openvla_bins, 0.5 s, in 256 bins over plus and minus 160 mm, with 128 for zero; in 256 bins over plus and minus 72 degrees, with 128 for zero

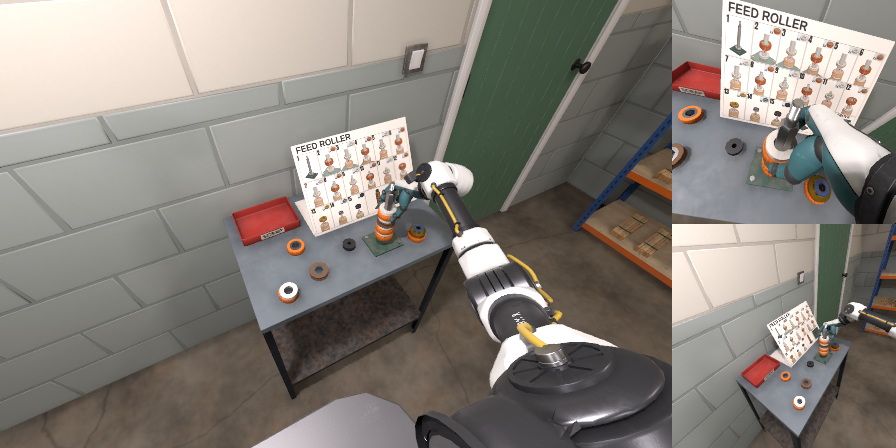R 156 -40 873, -40 71 58, -28 -70 66, 49, tips 15 14 125, 25 78 125, 5 78 125, -10 41 58, -21 40 52. Base. Head -26 46. Camera 753, 0 -68 -73

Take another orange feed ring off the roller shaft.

128 87 84 128 128 128 91 128 128 128 128 128 128 128 128 128 128 129 126 128 129 127 128 128 128 128 128
